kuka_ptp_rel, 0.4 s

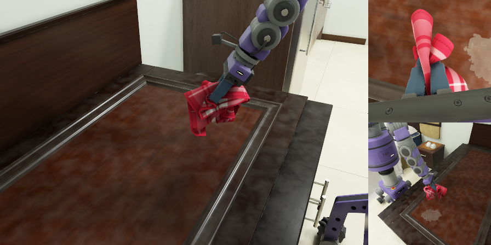R joints -27 25 29 22 127 5 -1, 624 51 649, 49 20 -85, 39 -92 0, 11. Torso joints 55. Base. Camera 328 813 1081, 39 -75 -54, -89 -46 -1

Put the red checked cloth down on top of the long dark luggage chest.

PTP_REL {A1 0.90, A2 0.55, A3 -2.07, A4 -0.16, A5 0.24, A6 0.53, A7 2.81}
GRIP(5.4)
